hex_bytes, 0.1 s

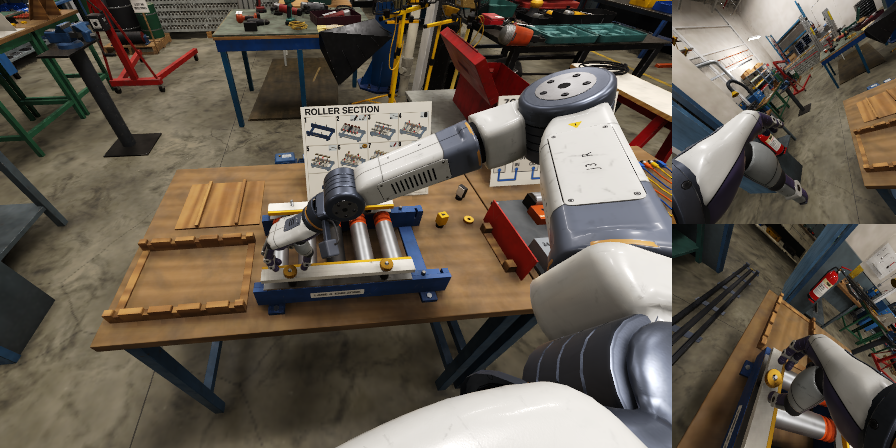R -101 513 368, -5 100 0, -100 -5 4, 43, tips 16 16 124, 24 76 125, 6 73 125, -10 40 66, -21 39 59. L -530 176 88, -19 91 38, 41 42 -81, 96, tips 15 12 123, 21 -106 124, 4 -106 125, -13 -107 122, -28 -104 102. Base. Camera 661, 0 72 69, 100 0 0

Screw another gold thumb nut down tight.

8108017FF8167F98E6985800800800800800800800800800800800800800800800800800800800800800000800800800800800800800800800800800800800800800800800800
